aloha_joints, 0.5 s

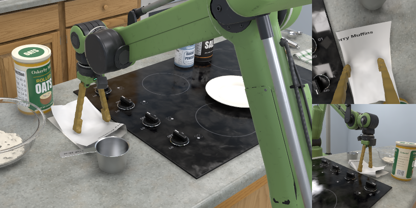R joints 3 29 120 0 89 -2, 790 -36 16, 0 0 -100, 1 100 0, 81. Torso joints 228. Camera -144 594 732, 63 -59 -50, -66 -75 5
[0.048, 0.504, 2.086, -0.001, 1.554, -0.042, 0.84, 0.228]

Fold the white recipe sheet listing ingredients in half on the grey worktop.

[0.040, 0.510, 2.096, 0.000, 1.555, -0.033, 0.85, 0.228]
